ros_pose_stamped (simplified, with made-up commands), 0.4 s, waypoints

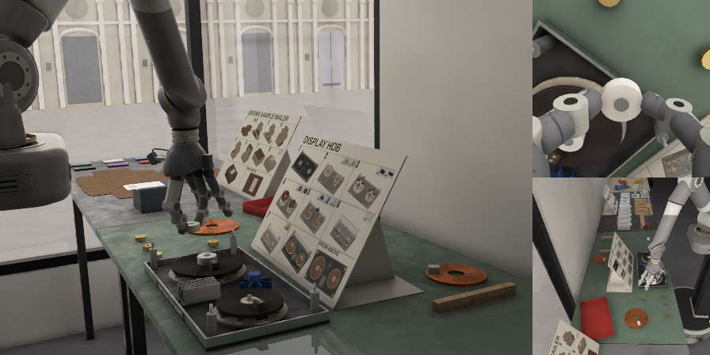R 417 288 947, 0 0 -100, 76 65 0, 33, tips 0 -29 175, 30 94 176, 0 27 177, -30 106 172. Base. Camera 143 -1006 1292, 33 93 -19, 94 -34 -4
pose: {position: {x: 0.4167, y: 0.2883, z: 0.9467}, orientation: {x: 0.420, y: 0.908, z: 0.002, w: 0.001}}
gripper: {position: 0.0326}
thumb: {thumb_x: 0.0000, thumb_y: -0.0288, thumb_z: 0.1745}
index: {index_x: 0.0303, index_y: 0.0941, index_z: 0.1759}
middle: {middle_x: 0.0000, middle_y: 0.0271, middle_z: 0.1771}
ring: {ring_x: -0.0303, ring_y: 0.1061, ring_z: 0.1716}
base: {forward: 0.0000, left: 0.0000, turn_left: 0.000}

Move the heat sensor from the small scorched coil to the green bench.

pose: {position: {x: 0.4112, y: 0.3689, z: 0.9076}, orientation: {x: 0.352, y: 0.936, z: 0.002, w: -0.001}}
gripper: {position: 0.0179}
thumb: {thumb_x: 0.0000, thumb_y: -0.0028, thumb_z: 0.1646}
index: {index_x: 0.0303, index_y: 0.0942, index_z: 0.1759}
middle: {middle_x: 0.0000, middle_y: -0.0128, middle_z: 0.1581}
ring: {ring_x: -0.0303, ring_y: 0.1080, ring_z: 0.1706}
